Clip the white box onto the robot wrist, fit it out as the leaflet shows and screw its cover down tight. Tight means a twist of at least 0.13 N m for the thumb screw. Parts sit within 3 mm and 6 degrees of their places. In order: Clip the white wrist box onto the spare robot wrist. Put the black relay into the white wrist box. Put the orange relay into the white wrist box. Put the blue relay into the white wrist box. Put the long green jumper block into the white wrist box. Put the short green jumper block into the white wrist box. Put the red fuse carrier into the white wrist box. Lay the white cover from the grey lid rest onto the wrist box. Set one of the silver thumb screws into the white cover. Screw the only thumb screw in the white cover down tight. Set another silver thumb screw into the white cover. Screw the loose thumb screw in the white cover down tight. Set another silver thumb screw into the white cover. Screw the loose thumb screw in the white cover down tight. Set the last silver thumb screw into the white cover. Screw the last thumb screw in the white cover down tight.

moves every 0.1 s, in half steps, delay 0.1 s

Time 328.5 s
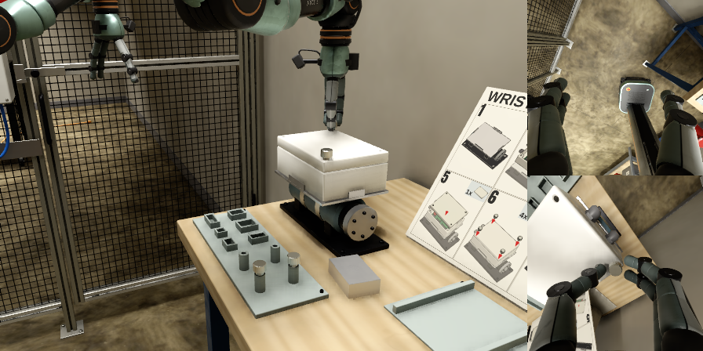C520 R533549470501600501503499600025t500479645i512520647m488520646e484491406 L404534535500600500581500442126t500575645i512426647m488426647e362502472

R499496499500394500500
R499496499500394500500
R499498499500396500500
R499498496500396500500
R499498496501394499500
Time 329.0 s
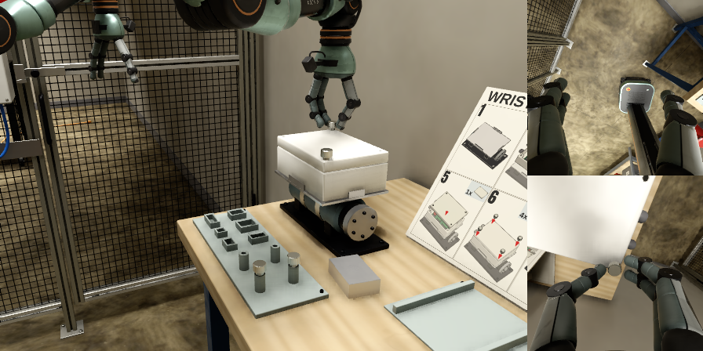C520 R533548469500600501417499556025t500479645i512520647m488520646e484491406 L404534535500600500581500442126t500575645i512426647m488426647e362502472

R497498497501396499500
R499498499500396500500
R499496499500398500500
R499496499500402500500
R497498497499414499500
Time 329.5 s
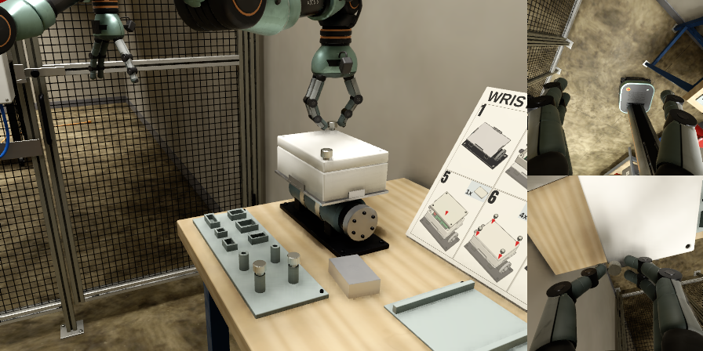C520 R533548469499600501404499472025t500479645i512520647m488520646e484491405 L404534535500600500581500442126t500575645i512426647m488426647e362502472

R497498497499440499500
R497498497500472500500
hold
hold
Rt500503501i500495500m500497501
Rt500504501m500496501
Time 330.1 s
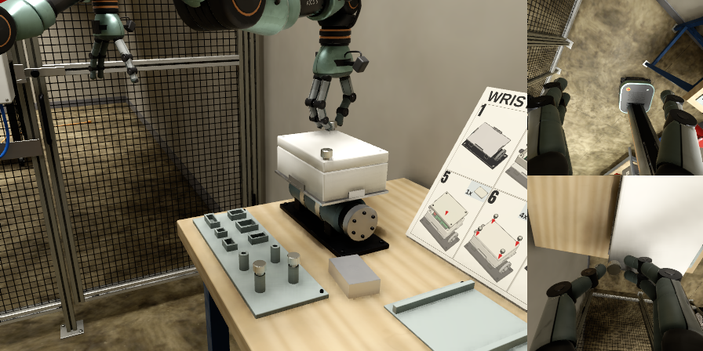C520 R533548469499600500421499439025t500479645i512520647m488520646e484491406 L404534535500600500581500442126t500575645i512426647m488426647e362502472

Rt500504500i500494500m500495500
Ri500494500m500494500
Rt500500499i500494500m500494500
Ri500494500m500494500
Ri500497500m500494500
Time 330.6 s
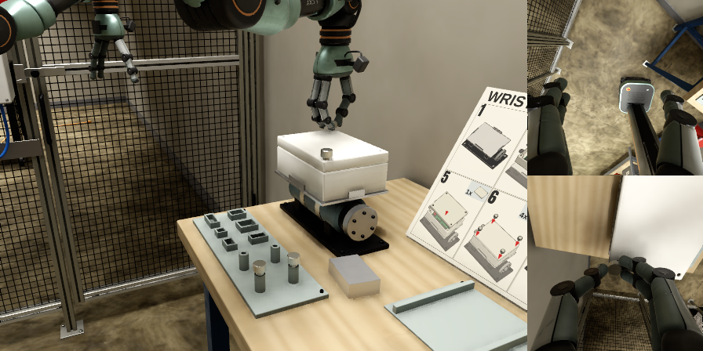C520 R533548469499600500420499440014t500481645i512512647m488513647e484491406 L404534535500600500581500442126t500575645i512426647m488426647e362502472

Ri500500499m500494499
R499498499501506499500t500500501i500500499m500496499
R499498499501530499500t500506499i500493498m500495498
R500496497500560500500t500511496i500489496m500493496
R500498497500584500500t500512495i500489496m500492496
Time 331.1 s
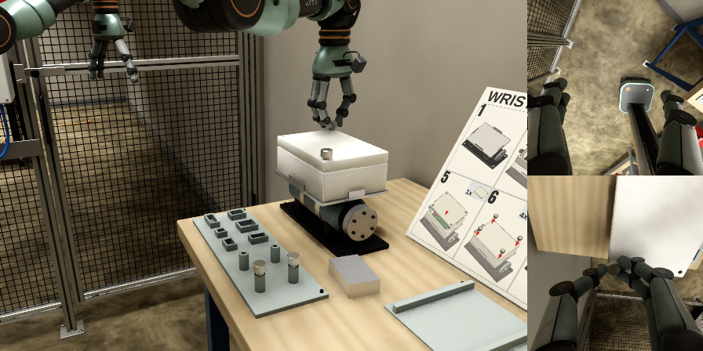C520 R533548469500600501411500454011t500481646i512510647m488509647e484492405 L404534535500600500581500442126t500575645i512426647m488426647e362502472

R500498497500596500500t500512495i500490496
R500496497501604501500m500492497
R499496496501606501500i500489496
R499498496500604500500t500513494i500488495m500491496
R499498496500606500500t500515494i500487495m500489496
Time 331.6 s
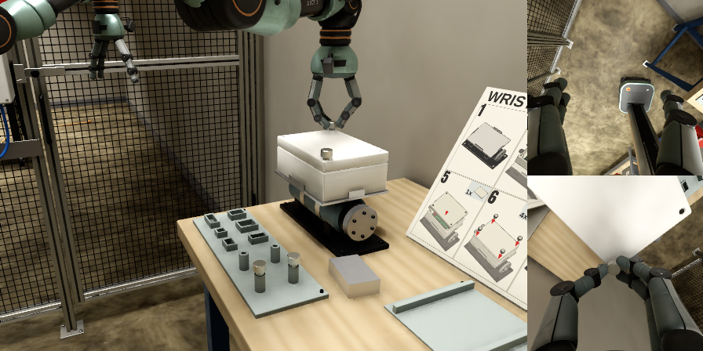C520 R533549470500600502410499544009t500482645i512510647m488508646e484491406 L404534535500600500581500442126t500575645i512426647m488426647e362502472

R497496494500604500500i500486494m500489495
R497496494500604500500
R497496494500604500500
R497496494500604500500
R497496494500602500500
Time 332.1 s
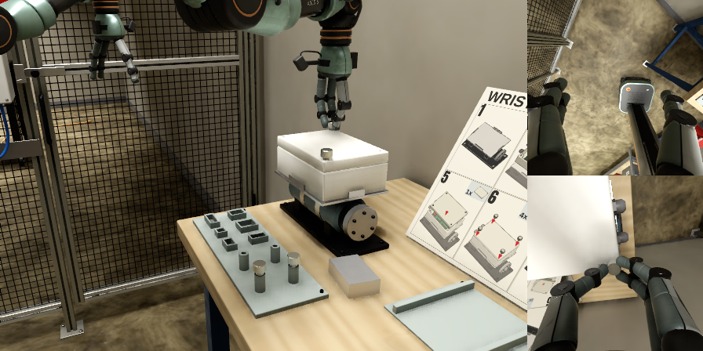C520 R533549470501600501479499598009t500483645i512509647m488508646e484491405 L404534535500600500581500442126t500575645i512426647m488426647e362502472

R496496496500604500500
R494496494501606501500
R494496494501606501500
R496496496499606501500
R494496497499604501500
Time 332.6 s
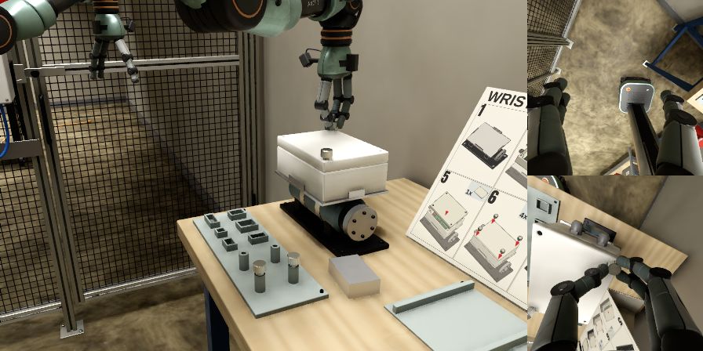C520 R534549470501600500577499564009t500483645i512510647m488508646e484491405 L405534535500600500581500442126t500575645i512426647m488426647e362502472

R494496497500602500500
R494496497500604500500
R496496499501606501500
R496496499501604501500
R496496499500604500500
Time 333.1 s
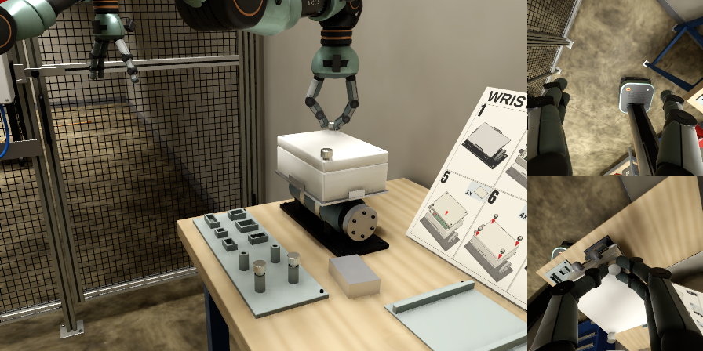C520 R534549469500600499596500471009t500483645i512510647m488508646e485491405 L404534535500600500581500442126t500575645i512426647m488426647e362502472

R496496499500606500500
R497496500500604500500
R497496500500604500500
R497496500501604499500
R497498500501602499500t500516493m500490496
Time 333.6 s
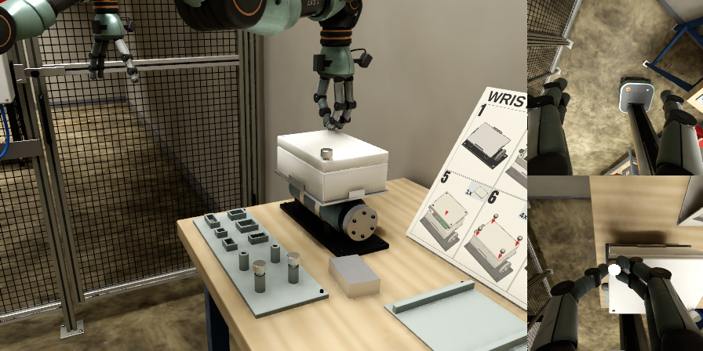C520 R533549469499600499527499404009t500483645i512510647m488508646e484491405 L404534535500600500581500442126t500575645i512426647m488426647e362502472

R499496499500590500500
R500496500500574500500
R500498500500544500500
hold
hold
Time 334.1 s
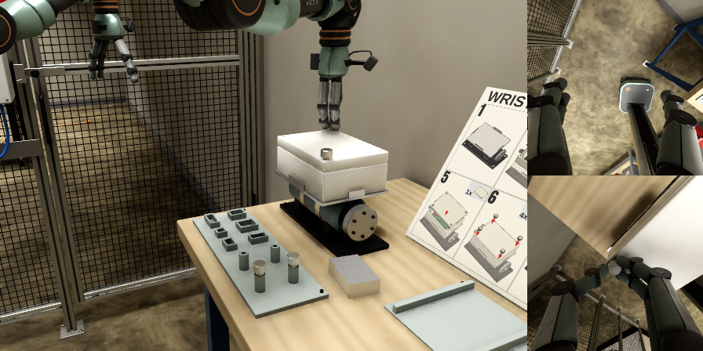C520 R533549469499600500464499407008t500483645i512510647m488508646e484491406 L404534535500600500581500442126t500575645i512426647m488426647e362502472

hold
Rt500508497i500493497m500495498
Rt500499500i500499500m500499500
Rt500498500i500501500m500501500
Rt500497500i500502500m500502500
R500498497t500497500i500503500m500504500
Rt500495500i500510499m500510499
Rt500497500i500510499m500512499
Rt500500501i500507499
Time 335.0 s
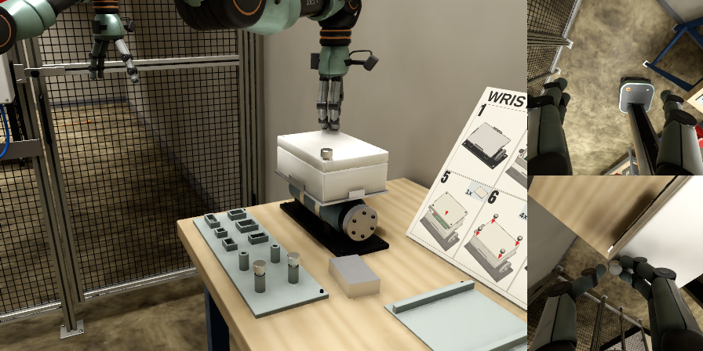C520 R533549469499600500464499407021t500478645i512517647m488515646e484491406 L404534535500600500581500442126t500575645i512426647m488426647e363502472

Rt500501500i500502500m500504500
hold
R497498497500484500500
R499498499500454500500
R499498499500426500500
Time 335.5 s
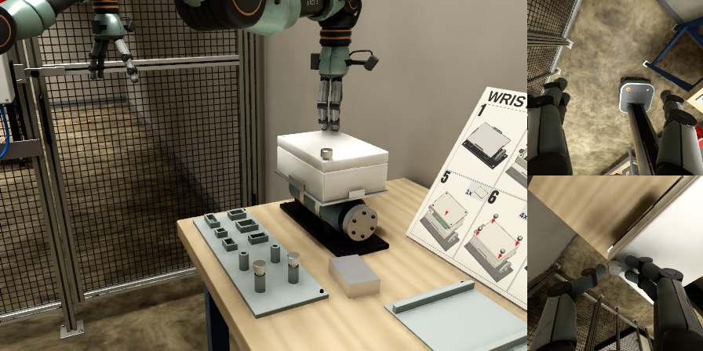C520 R533549469499600500479499402026t500478645i512521647m488521646e484491406 L404534535500600500581500442126t500575645i512426647m488426647e362502472

R499496499500408500500
R497498497500400500500
R497498497501396499500
R497498497500396500500
R497496497500398500500
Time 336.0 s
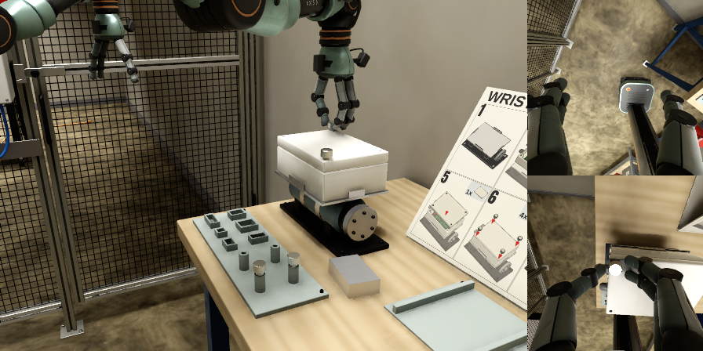C520 R533549469500600499567499425026t500478645i512521647m488521646e484491406 L404534535500600500581500442126t500575645i512426647m488426647e362502472

R499496499500394500500
R500498497500396500500
R500498497500394500500
R500498497500396500500
R497496497500398500500
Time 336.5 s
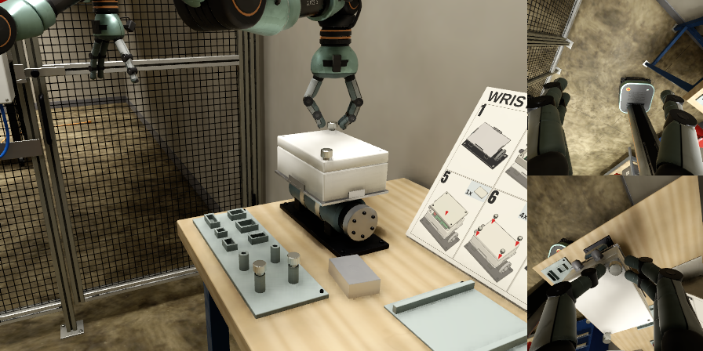C520 R534549469501600499599499515026t500478645i512521647m488521646e484491406 L404534535500600500581500442126t500575645i512426647m488426647e362502472

R497496497500394500500
R499498499500396500500
R499498499500398500500
R499496499500394500500
R500498497500394500500
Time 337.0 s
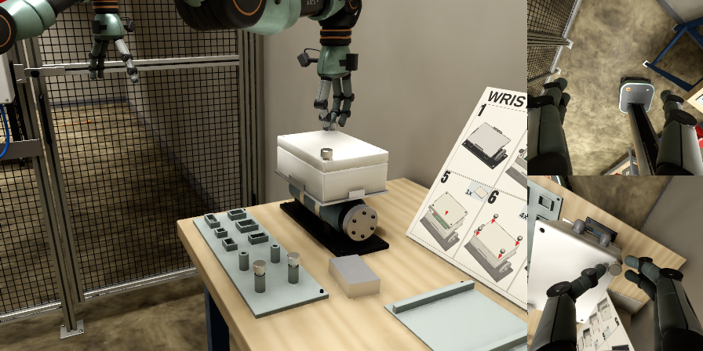C520 R533548470501600500541499591026t500478645i512521647m488521646e484491406 L404534535500600500581500442126t500575645i512426647m488426647e362502472

R500498497500394500500
R499498496500396500500
R497496497501394499500
R497496497501396499500
R497498497500396500500
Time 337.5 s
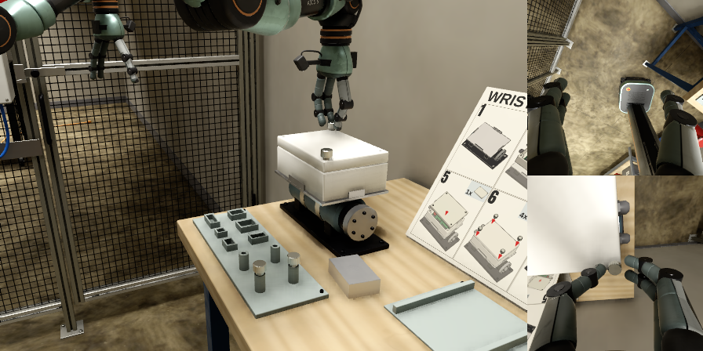C520 R533548470501600502445499584026t500478645i512521647m488521646e484491405 L404534535500600500581500442126t500575645i512426647m488426647e362502472

R499498499499396499500
R500498497499394499500
R497498497500396500500
R497498497500396500500
R500498497500396500500
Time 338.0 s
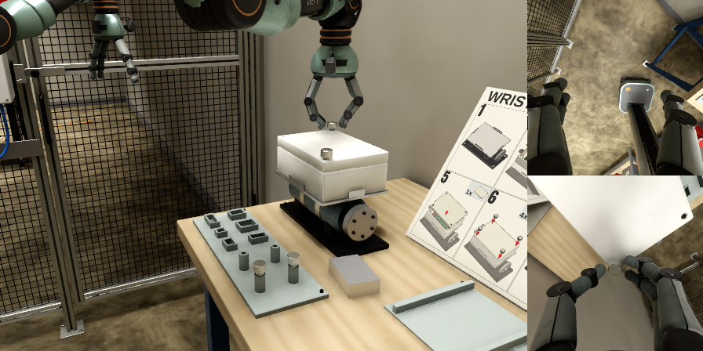C520 R533548469500600501400500500026t500478645i512521647m488521646e484491406 L404534535500600500581500442126t500575645i512426647m488426647e362502472

R500496497500402500500
R499496499500416500500
R499498499500440500500
R499498499501472499500
hold
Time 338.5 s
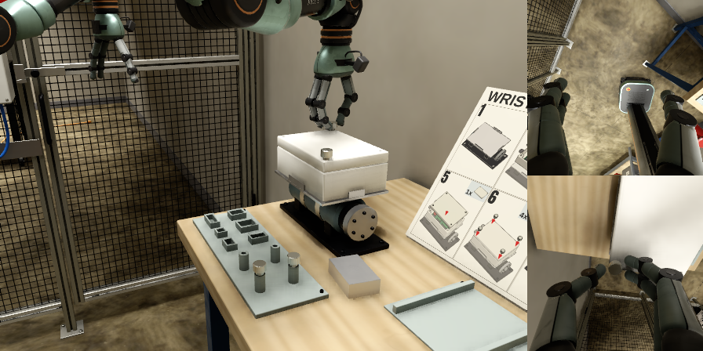C520 R533548469499600501420500440026t500478645i512521647m488521646e484491406 L404534535500600500581500442126t500575645i512426647m488426647e362502472

R499498496500500500500
hold
hold
Rt500504500i500495500m500496500
hold
Rt500504500i500495500
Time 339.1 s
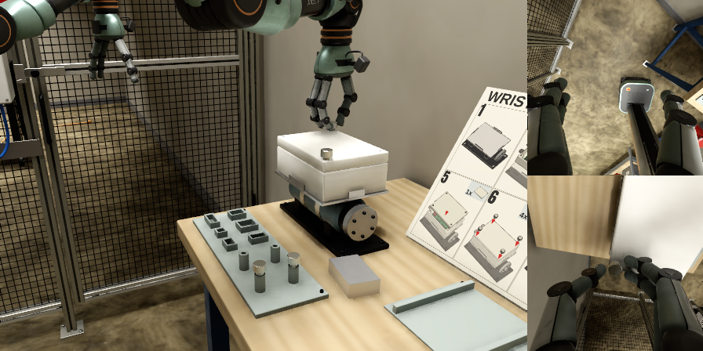C520 R533548469499600501420500440020t500481645i512518647m488519646e485491406 L404534535500600500581500442126t500575645i512426647m488426647e362502472

Rt500504500i500495500m500496500
Rt500504500i500495500m500496500
Rt500499500i500495500
R497498497i500495500m500496500
Ri500499500m500496501
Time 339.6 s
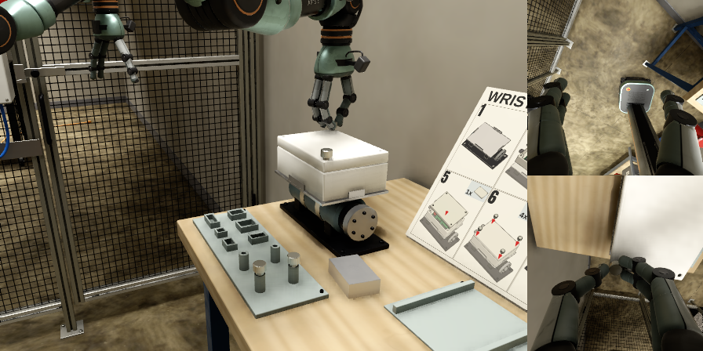C520 R533548469499600501420500440014t500482645i512512647m488514646e485491406 L404534535500600500581500442126t500575645i512426647m488426647e362502472

R497498497500512500500
R499498499500534500500m500495500
R499498499500554500500t500507498i500494498m500496498
R499498499500568500500t500514495i500488496m500491496
R499498499500574500500i500488495m500491495
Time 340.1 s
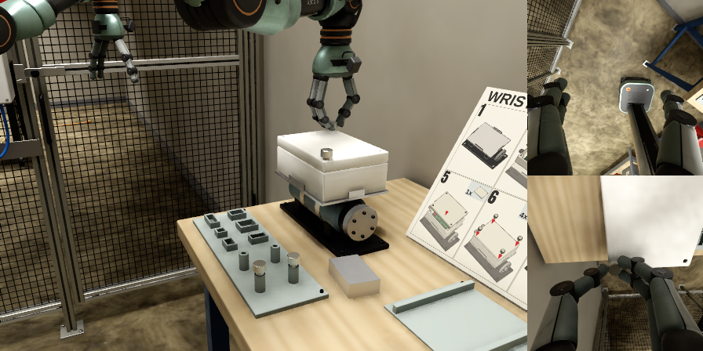C520 R533548469499600501404499473010t500483645i512510646m488511647e484491406 L404534535500600500581500442126t500575645i512426647m488426647e362502472

R497496497501578499500t500513495i500489496m500490495
R497496497501578499500
R500496497500578500500m500490496
R500496497500576500500
R499496496500578500500
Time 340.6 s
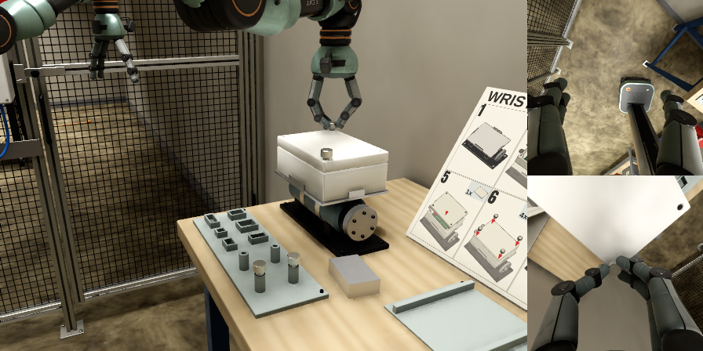C520 R533548469500600501411500545009t500484645i512510647m488511646e484491406 L404534535500600500581500442126t500575645i512426647m488426647e362502472

R499496496501578501500
R499496496501576501500
R499496496500578500500
R497496497500576500500
R499496499500578500500t500513494i500489495m500489495
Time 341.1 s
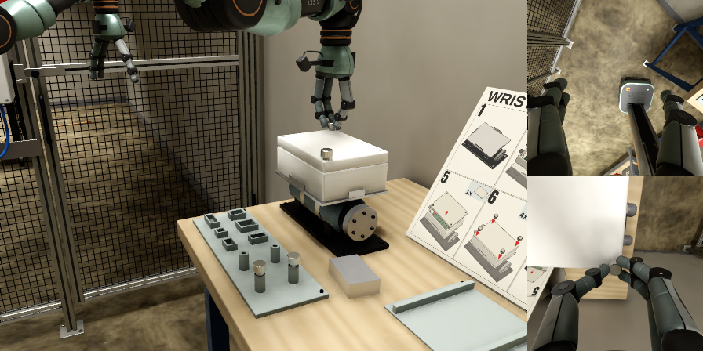C520 R533548470501600501464499593009t500484645i512510647m488511646e484491405 L404534535500600500581500442126t500575645i512426647m488426647e362502472

R497496497500578500500t500512495m500490496
R497496497500576500500
R497496497500578500500
R497496497500578500500
R497498497501576499500
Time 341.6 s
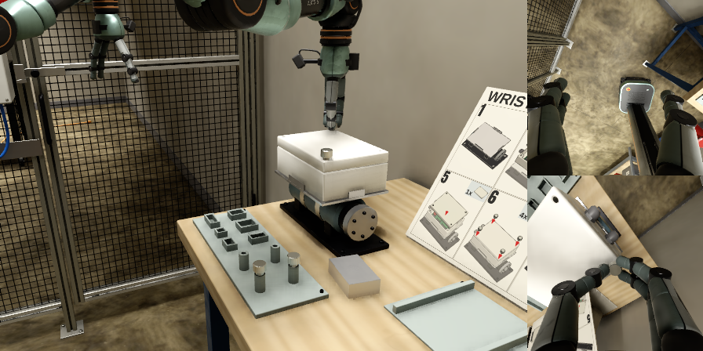C520 R533549470501600500536500593009t500484645i512509646m488511646e484491406 L404534535500600500581500442126t500575645i512426647m488426647e362502472

R499496496501578499500
R499496496500578500500
R499496496500576500500t500513494m500489495
R499496496500576500500t500515494i500487495m500488495
R497496497500578500500t500512495i500489496m500490496
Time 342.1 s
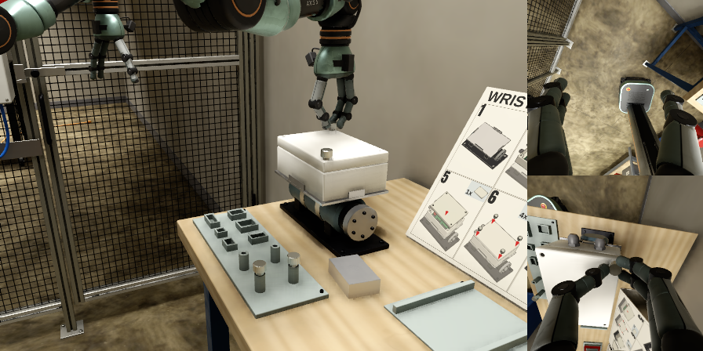C520 R534549470501600500589499545009t500484645i512509646m488511646e484492405 L404534535500600500581500442126t500575645i512426647m488426647e362502472

R497496497500580500500t500513495i500489495m500489495
R497496497501578501500
R497496497501578501500t500515494i500487494m500487495
R497496497500578500500t500517493i500486494m500486494
R497496497500580500500t500518492i500486493m500485494
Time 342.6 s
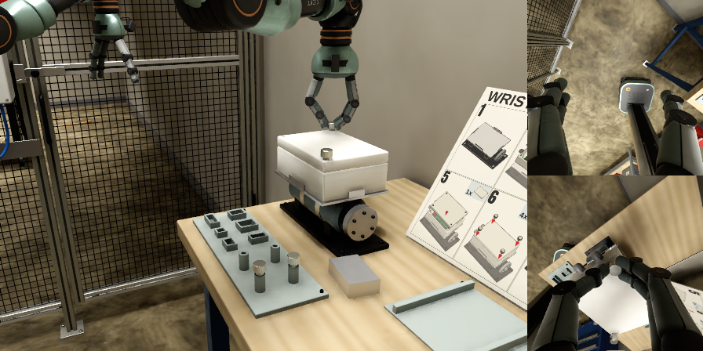C520 R534549469500600499598500480009t500484645i512509646m488511646e484491405 L404534535500600500581500442126t500575645i512426647m488426647e362502472

R497496497500566500500
R497496494500544500500t500517492
R497496497500484500500
hold
hold
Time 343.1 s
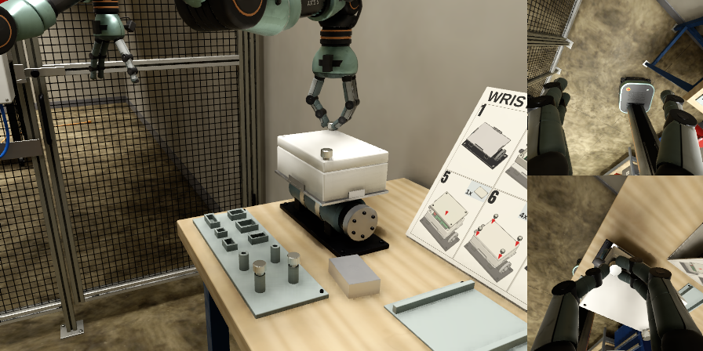C520 R534549469500600499589499454008t500484645i512509646m488511646e484491406 L404534535500600500581500442126t500575645i512426647m488426647e362502472

hold
hold
R497498497500512500500m500487494
R497498497500522500500t500518492i500484493m500486494
R497498497500526500500t500519491m500485493
R497498497500526500500t500521490i500483492m500483492
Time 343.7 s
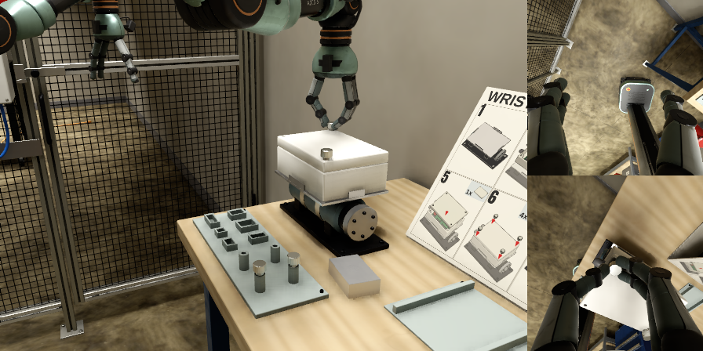C520 R534549469500600499584499446008t500485645i512509646m488511646e484491406 L404534535500600500581500442126t500575645i512426647m488426647e362502472

R497496497500526500500t500522489i500482491
R497496497500526500500
R497498497501520499500
R497496497501514499500
R497496497501510501500
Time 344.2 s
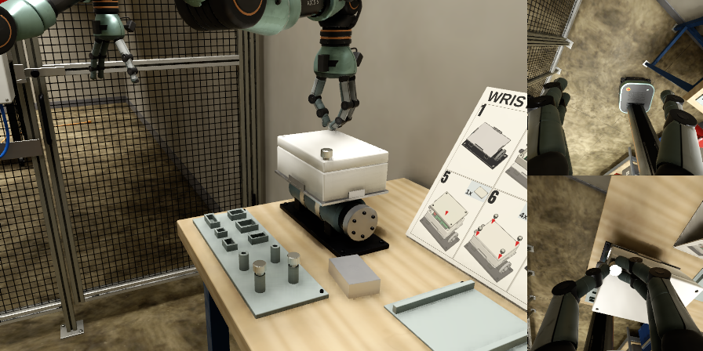C520 R534549469500600499571499430008t500485645i512508646m488511646e484491406 L404534535500600500581500442126t500575645i512426647m488426647e362502472

R497498497501510501500
R497498497500510500500
R497496497500510500500
R497496497500510500500
R497498497500510500500
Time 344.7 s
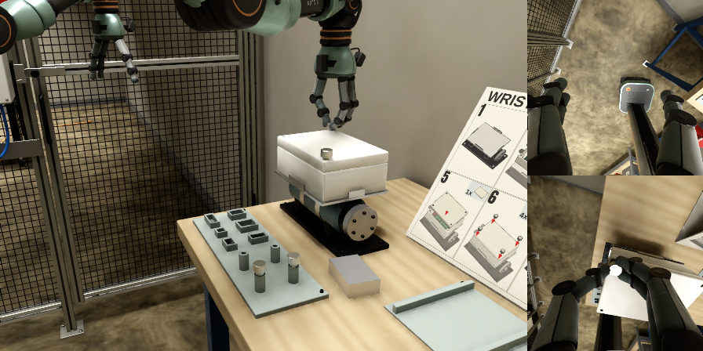C520 R534549469500600499565500424008t500485645i512508646m488511646e484491406 L404534535500600500581500442126t500575645i512426647m488426647e362502472

R497498497500510500500
R497496497500510500500
R497496497500510500500
R497498497500510500500
R497498497500510500500
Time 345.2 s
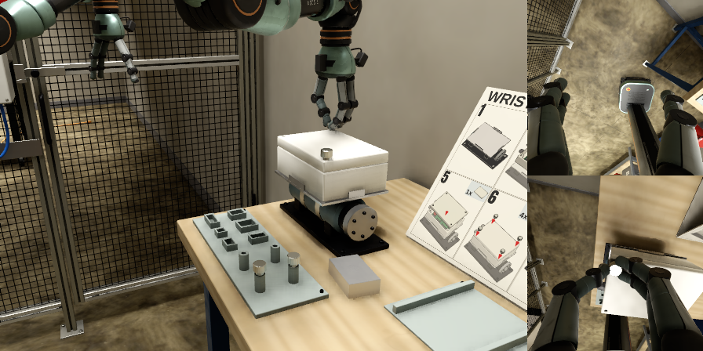C520 R534549469500600499558499419008t500485645i512508646m488511646e484491406 L404534535500600500581500442126t500575645i512426647m488426647e362502472

R497496497500510500500
R497496497500510500500
R497498497501510501500
R497496497501510501500
R497496497500512500500
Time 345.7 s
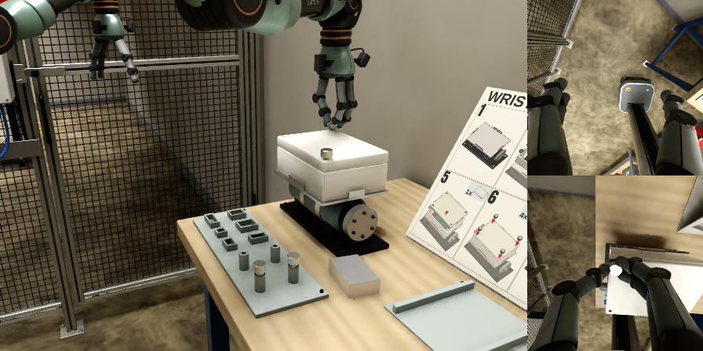C520 R534549469499600499552500414008t500485645i512508646m488511646e485491406 L404534535500600500581500442126t500575645i512426647m488426647e362502472

R497496497500518500500
R496496496501522499500
R496496496501516499500
hold
hold
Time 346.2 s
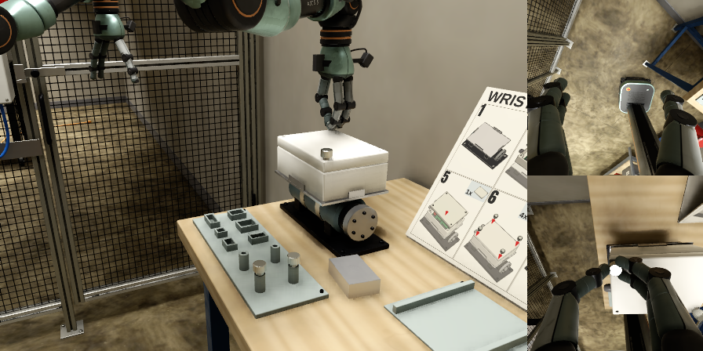C520 R534549469500600500540500408008t500485645i512508646m488511646e484492405 L404534535500600500581500442126t500575645i512426647m488426647e362502472

Rt500517492i500487494m500487494
Rt500506498i500495498m500495498
Rt500499500i500501500m500501500
Rt500498500i500502500m500502500
Rt500497500i500503500m500503500
Rt500497500i500504500m500504500
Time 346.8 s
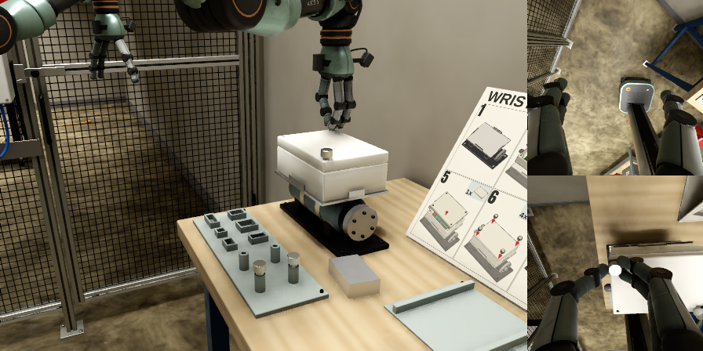C520 R534548469500600500540500408014t500481645i512511647m488513647e484492405 L404534535500600500581500442126t500575645i512426647m488426647e362502472

Rt500490500i500514500m500512500
Rt500492500i500516499m500510500
Rt500496500i500512500
Ri500504500
R499498499500498500500
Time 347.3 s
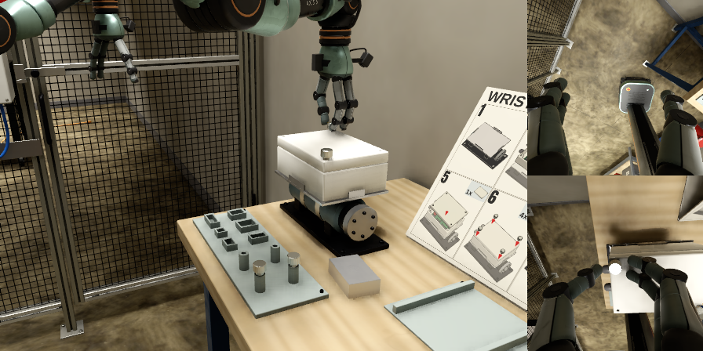C520 R533548469500600500539500408034t500474645i512526646m488524647e484492405 L404534535500600500581500442126t500575645i512426647m488426647e362502472

R499492499500484500500i500498500
R500482497500464500500
R497470494500442500500
R495462489500426500500
R488470470500420500500
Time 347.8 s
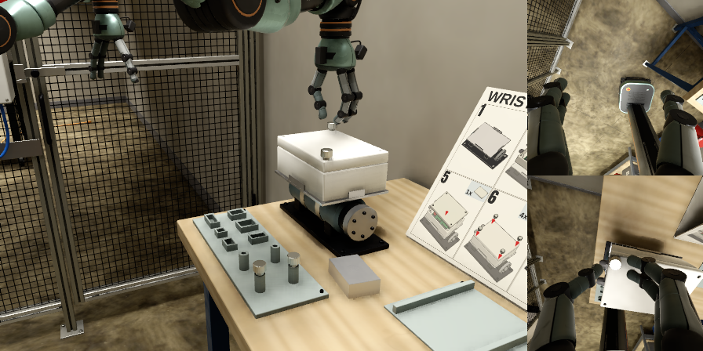C520 R533544469500600499568500427033t500474645i512524646m488524647e484492405 L404534535500600500581500442126t500575645i512426647m488426647e362502472

R483482453500420500500
R479494440500418500500
R480498436500420500500
R477502433499418499500
R476502437497418500500
